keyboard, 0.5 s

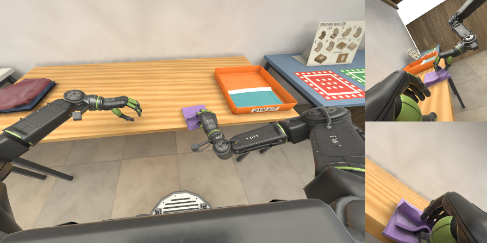R 86 495 401, -19 72 67, -15 -69 71, 19, tips 15 30 124, 21 64 125, 4 65 125, -13 64 121, -28 66 109. L -221 434 370, 54 84 -5, -81 50 -32, 31, tips 15 -24 124, 21 -70 125, 4 -70 125, -13 -70 122, -28 -73 109. Base. Head -5 52. Camera 526, 0 79 62, 100 0 0

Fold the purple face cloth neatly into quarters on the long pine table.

R> r5 k1 z25 thumb 0 -12 -1 index 0 7 0 middle 0 7 0 ring 0 7 0 little 0 7 0 L> x1
